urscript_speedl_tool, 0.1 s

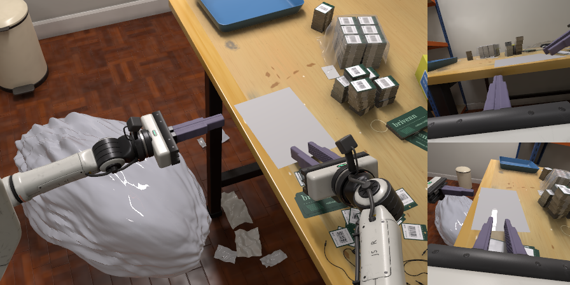R 184 757 638, -28 49 83, 95 0 32, 28. L 8 801 766, 92 0 39, 39 0 -92, 0. Camera 775, 0 75 66, 100 0 0

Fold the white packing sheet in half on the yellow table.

speedl(in_tool([0.008, -0.060, 0.024, -0.04, 0.00, 0.04]), a=5) # right
rq_move(199) # right
speedl(in_tool([0.004, -0.002, 0.018, 0.00, 0.00, 0.00]), a=5) # left
rq_move(255) # left
